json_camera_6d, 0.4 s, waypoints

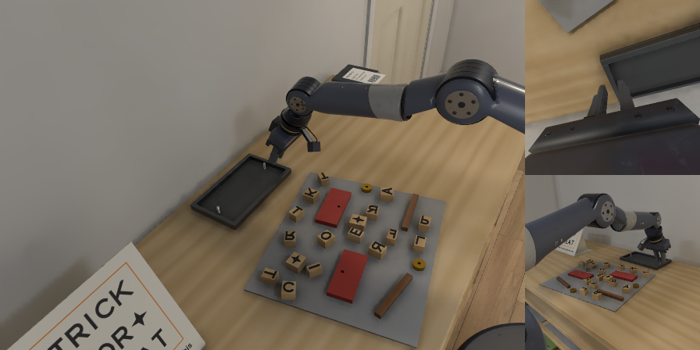R 36 -49 1178, -27 57 77, -57 55 -61, 22. Camera 1553, -7 -77 -63
{"arm": {"position": [0.036, -0.049, 1.178], "rotation": [0.775, 0.605, -0.182, -0.573, 0.551, -0.607], "gripper": 0.022}}

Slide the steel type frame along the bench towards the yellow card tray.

{"arm": {"position": [0.038, -0.033, 1.190], "rotation": [0.770, 0.610, -0.185, -0.579, 0.548, -0.603], "gripper": 0.022}}
